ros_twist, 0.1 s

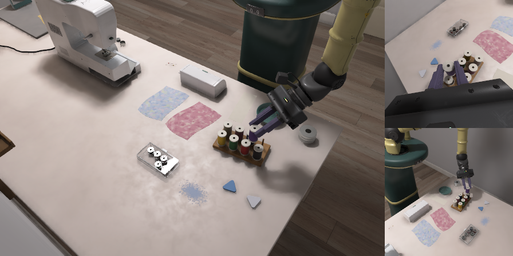R 466 219 881, 64 -46 -61, -59 -81 0, 26. Camera 992 435 1514, -50 -43 -75, -61 79 -4

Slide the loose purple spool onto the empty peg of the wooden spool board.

twist: {linear: {x: -0.102, y: 0.037, z: -0.053}, angular: {x: 0.00, y: 0.00, z: 0.00}}
gripper: {position: 0.022}
